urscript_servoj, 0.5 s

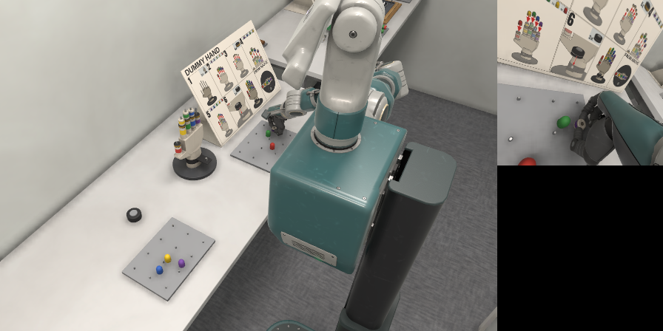R joints -4 71 -29 78 33 -29 65, 424 -569 771, 0 0 -100, 82 -58 1, 5, tips 18 32 106, 18 60 108, 6 44 69, -10 40 61, -21 40 55. Torso joints 776. Base. Camera -84 516 1809, 35 -61 -71, -87 -50 0
servoj([-0.0629, 1.2388, -0.5092, 1.3596, 0.5718, -0.5045, 1.1359])
rq_move(243)
set_thumb([0.018, 0.032, 0.106])
set_index([0.018, 0.060, 0.108])
set_middle([0.006, 0.044, 0.069])
set_ring([-0.010, 0.040, 0.061])
set_little([-0.021, 0.040, 0.055])
set_torso([0.776])
set_base([0.000, 0.000, 0.0000])

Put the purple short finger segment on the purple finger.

servoj([-0.0852, 1.3709, -0.5253, 1.4766, 0.6180, -0.5250, 1.2074])
rq_move(255)
set_thumb([0.018, 0.035, 0.104])
set_index([0.019, 0.055, 0.106])
set_middle([0.006, 0.044, 0.064])
set_ring([-0.010, 0.041, 0.058])
set_little([-0.021, 0.041, 0.052])
set_base([0.000, 0.000, -0.0004])
